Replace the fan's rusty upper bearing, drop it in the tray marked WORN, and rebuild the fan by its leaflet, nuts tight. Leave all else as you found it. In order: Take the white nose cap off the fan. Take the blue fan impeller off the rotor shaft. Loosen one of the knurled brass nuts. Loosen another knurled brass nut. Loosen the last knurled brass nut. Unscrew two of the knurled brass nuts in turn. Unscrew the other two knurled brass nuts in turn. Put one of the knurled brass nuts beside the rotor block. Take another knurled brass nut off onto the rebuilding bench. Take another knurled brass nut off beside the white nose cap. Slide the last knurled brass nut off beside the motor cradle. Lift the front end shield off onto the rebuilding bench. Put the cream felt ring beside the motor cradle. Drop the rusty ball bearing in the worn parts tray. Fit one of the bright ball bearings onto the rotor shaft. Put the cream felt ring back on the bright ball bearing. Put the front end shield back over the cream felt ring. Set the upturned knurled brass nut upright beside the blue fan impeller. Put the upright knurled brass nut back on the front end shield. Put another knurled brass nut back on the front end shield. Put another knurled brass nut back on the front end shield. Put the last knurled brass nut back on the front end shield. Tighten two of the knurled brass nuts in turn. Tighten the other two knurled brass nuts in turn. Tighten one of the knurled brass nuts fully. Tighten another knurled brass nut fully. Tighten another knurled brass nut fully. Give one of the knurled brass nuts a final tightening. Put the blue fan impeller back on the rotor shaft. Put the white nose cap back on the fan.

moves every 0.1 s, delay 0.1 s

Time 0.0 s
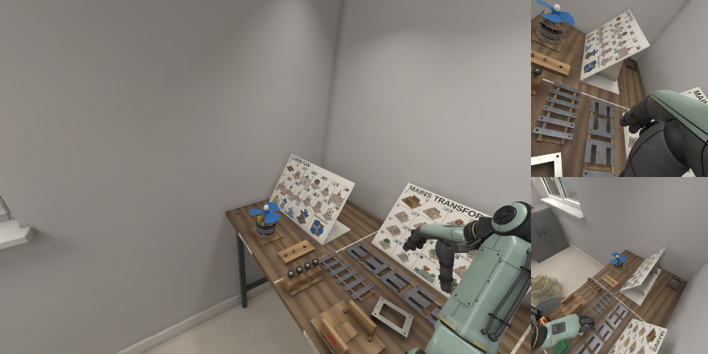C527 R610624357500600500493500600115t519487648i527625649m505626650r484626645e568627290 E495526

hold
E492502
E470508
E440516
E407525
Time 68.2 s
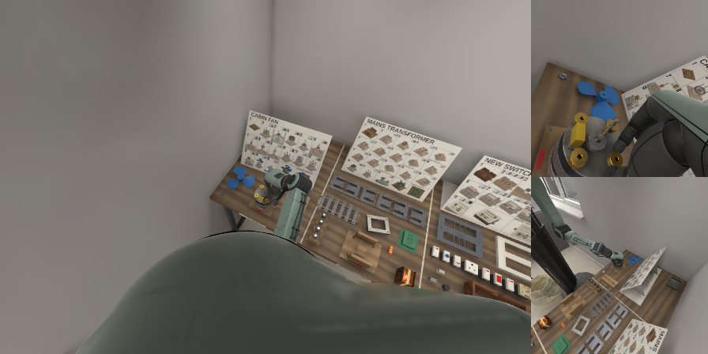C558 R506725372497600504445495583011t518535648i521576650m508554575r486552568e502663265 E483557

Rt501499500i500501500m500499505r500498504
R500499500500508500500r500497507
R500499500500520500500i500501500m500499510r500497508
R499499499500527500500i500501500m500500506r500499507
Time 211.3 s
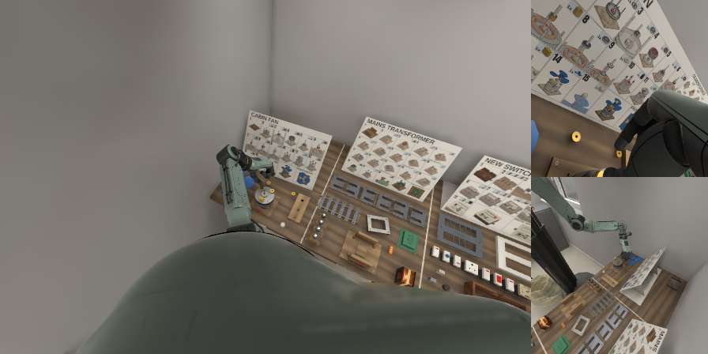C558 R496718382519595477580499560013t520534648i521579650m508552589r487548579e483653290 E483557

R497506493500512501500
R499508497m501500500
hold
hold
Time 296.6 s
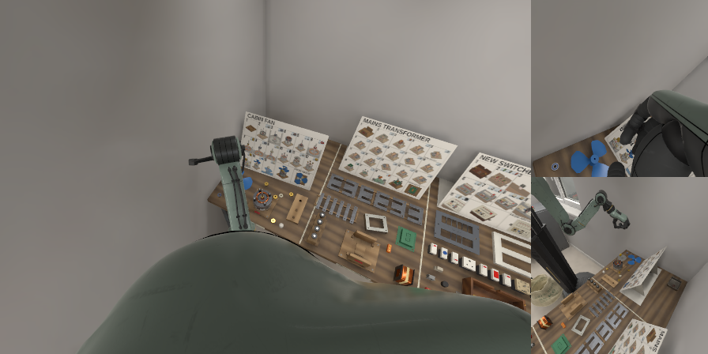C558 R460669368492600499489500599015t522532629i523581630m508553589r487549580e488662272 E483557

R501501502
R501501502
hold
hold
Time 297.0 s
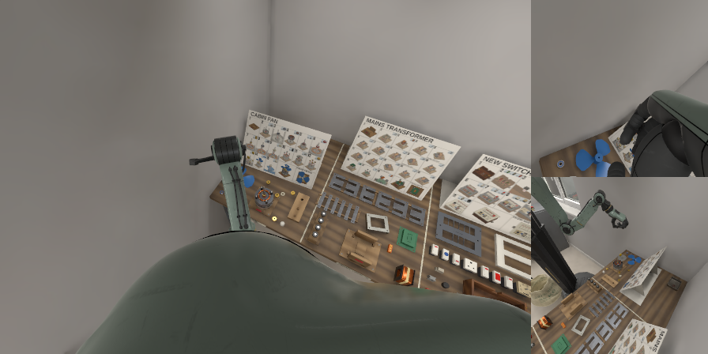C558 R460669368492600499489500599015t522532629i523581630m508553589r487549580e488661270 E483557

hold
hold
hold
hold
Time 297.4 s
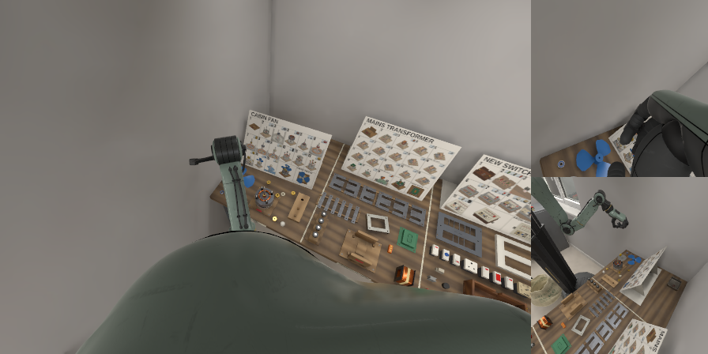C558 R460669368492600499489500599015t522532629i523581630m508553589r487549580e488661271 E483557

hold
R496514503500501500500
R492529506500502500500
R489542510500503500500
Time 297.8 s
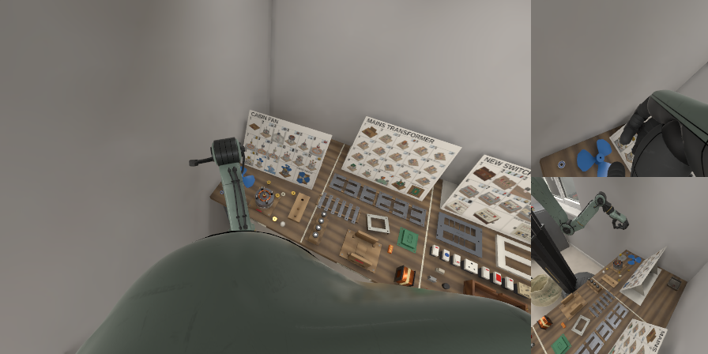C558 R459673369492600499490500599015t522532629i523581630m508553589r487549580e488662270 E483557

R486551512500504500500
R485556513501505501500
R485556513501505501500
R485556513501504500500
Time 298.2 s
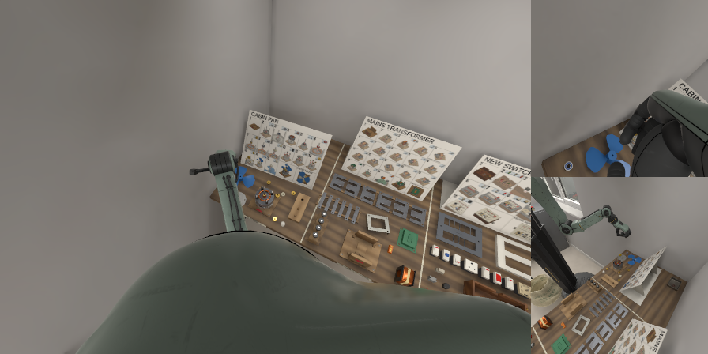C558 R454695375491600498496501600015t522532629i523581630m508553589r487549580e487663266 E483557

R485556513502504500500
R484555513502504501500
R485553512501504501500
R488550510501504500500
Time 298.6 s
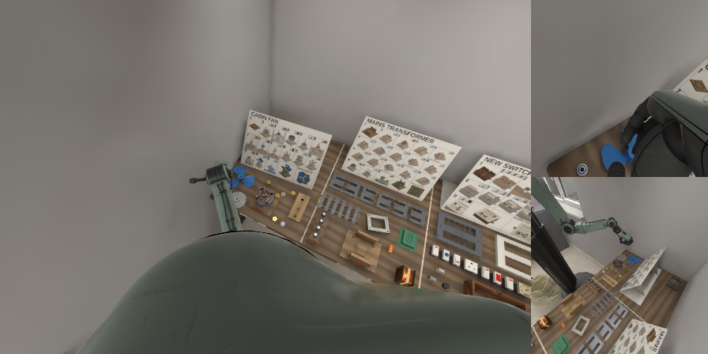C558 R447720381491600499502501600015t522532629i523581630m508553589r487549580e485662269 E483557

R490546508502504500500
R493539505
R496531502501501501500
R499522501
